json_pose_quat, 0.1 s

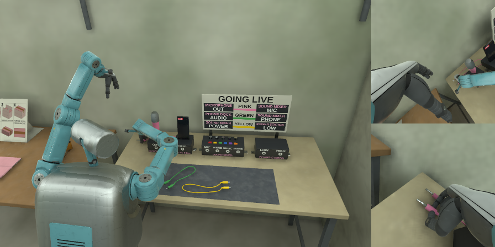R 733 -13 -4, 2 13 -99, 100 -2 1, 0, tips 18 35 106, 18 57 108, 6 44 67. L 542 29 446, 0 0 -100, -100 0 0, 96, tips 15 12 123, 21 -106 124, 4 -106 125. Base. Camera -618 -588 967, 84 17 -51, 17 -98 -6
{"right": {"position": [0.733, -0.013, -0.004], "rotation": [0.042, -0.714, -0.697, -0.052], "gripper": 0.000, "thumb": [0.018, 0.035, 0.106], "index": [0.018, 0.057, 0.108], "middle": [0.006, 0.044, 0.067]}, "left": {"position": [0.542, 0.029, 0.446], "rotation": [0.000, -0.707, 0.707, 0.000], "gripper": 0.096, "thumb": [0.015, 0.012, 0.123], "index": [0.021, -0.106, 0.124], "middle": [0.004, -0.106, 0.125]}, "base": [0.000, 0.000, 0.000]}

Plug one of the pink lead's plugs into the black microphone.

{"right": {"position": [0.732, -0.011, 0.010], "thumb": [0.020, 0.049, 0.099], "index": [0.021, 0.044, 0.099], "middle": [0.006, 0.044, 0.064]}}
